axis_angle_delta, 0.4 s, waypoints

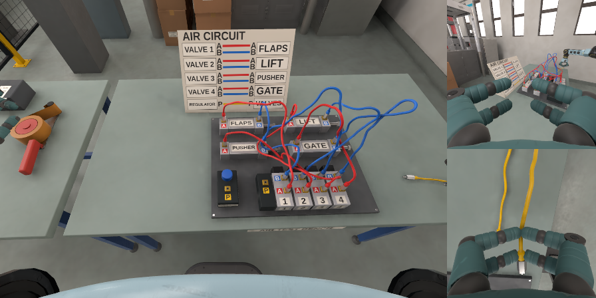R 367 -684 910, 1 -9 -100, -99 -11 0, 0, tips 19 -7 109, 19 7 109, -19 10 106, -19 -11 106. L 429 421 1173, 50 -87 0, -87 -50 0, 26, tips 19 21 109, 19 -21 109, -19 -21 109, -19 21 109. Base. Head 0 57. Camera 122 -1 1479, 54 0 -84, 0 -100 0

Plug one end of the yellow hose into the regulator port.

right position: 0.0 0.0 4.5; gripper: 0.0; thumb: 0.0 0.9 -0.7; index: 0.0 -1.4 -1.1; middle: 0.0 -0.7 -0.5; ring: 0.0 0.8 -0.5
left position: -0.1 0.0 4.5; gripper: 2.5; thumb: 0.0 0.0 0.0; index: 0.0 0.0 0.0; middle: 0.0 0.0 0.0; ring: 0.0 0.1 0.0
base: 0.0 0.0 0.0
head: -0.1 -0.1
